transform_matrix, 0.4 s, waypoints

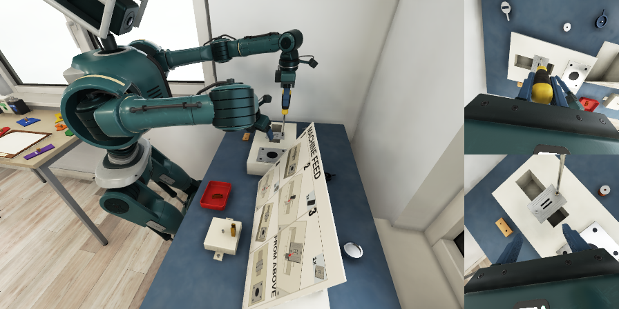R 482 21 100, 37 34 -86, 67 -74 0, 80. L 579 42 222, 1 0 -100, -30 -95 0, 29. Base. Camera 316 -705 577, 4 79 -62, 99 -10 -7
right matrix: 0.640 0.673 0.372 0.482 0.581 -0.740 0.339 0.021 0.503 -0.001 -0.864 0.100; gripper: 0.080
left matrix: 0.954 -0.298 0.007 0.579 -0.298 -0.955 -0.002 0.042 0.007 0.000 -1.000 0.222; gripper: 0.029
base: 0.000 0.000 0.000

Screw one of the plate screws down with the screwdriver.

right matrix: 0.640 0.673 0.371 0.482 0.581 -0.740 0.339 0.021 0.503 -0.002 -0.864 0.099
left matrix: 0.283 -0.959 -0.005 0.578 -0.959 -0.283 -0.002 0.043 0.000 0.006 -1.000 0.219; gripper: 0.000
